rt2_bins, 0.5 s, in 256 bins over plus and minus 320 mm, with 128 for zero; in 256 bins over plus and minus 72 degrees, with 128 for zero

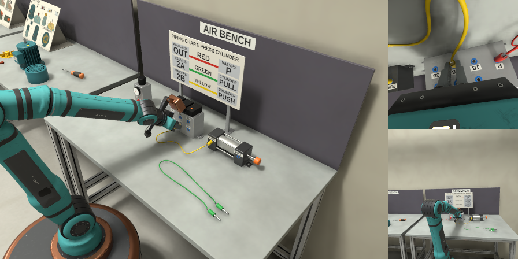R 584 38 46, 73 16 -67, -21 98 0, 13. Camera -26 -980 893, 46 66 -59, 83 -56 1

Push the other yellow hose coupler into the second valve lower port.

0 128 128 129 127 129 128 180
